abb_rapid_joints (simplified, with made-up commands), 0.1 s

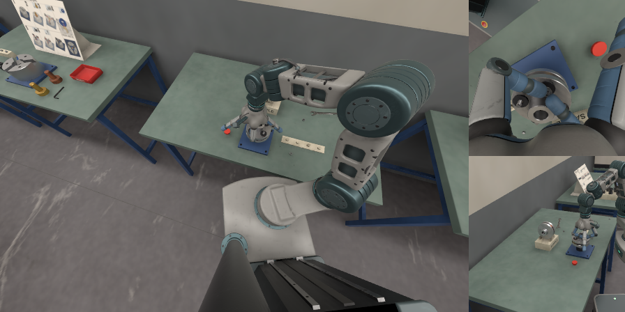R joints 83 -118 17 106 0 57 42, 382 48 99, 0 0 -100, 99 -13 0, 5, tips 0 -13 127, 124 0 138, 0 11 124, -124 0 138. Torso joints 584. Base. Camera 0 158 684, 42 -4 -91, -9 -100 0
MoveAbsJ [82.7,-118.0,16.7,106.4,0.1,56.9,42.5], v10, fine, tool0;
g_MoveTo 4.6;
Set_thumb [0.0,-13.0,127.4];
Set_index [123.8,0.0,138.4];
Set_middle [0.0,10.7,124.0];
Set_ring [-123.7,0.0,138.4];
Set_torso [584.3];
Set_base [0.0,0.0,0.0];

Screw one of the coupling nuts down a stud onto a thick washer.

MoveAbsJ [80.1,-116.0,14.6,107.8,0.1,57.6,27.0], v150, fine, tool0;
g_MoveTo 10.9;
Set_thumb [0.0,-13.1,127.2];
Set_index [124.2,0.0,138.4];
Set_middle [0.0,16.7,133.0];
Set_ring [-124.2,0.0,138.4];
Set_base [0.3,0.0,0.0];
